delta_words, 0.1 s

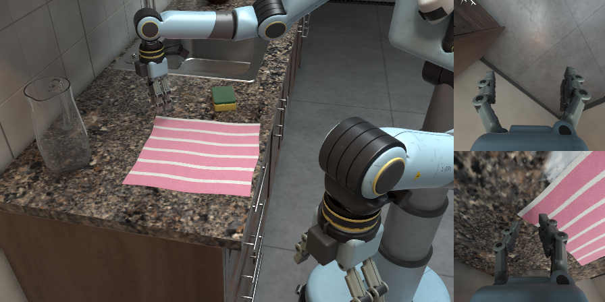R -199 624 1044, 0 100 0, 61 0 -79, 34. L 134 503 348, 0 100 0, 53 0 -85, 104. Camera 677, -1 60 80, 100 1 0

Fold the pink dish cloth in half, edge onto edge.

R right 2 down 26 away 2 tipaway 0 L right 0
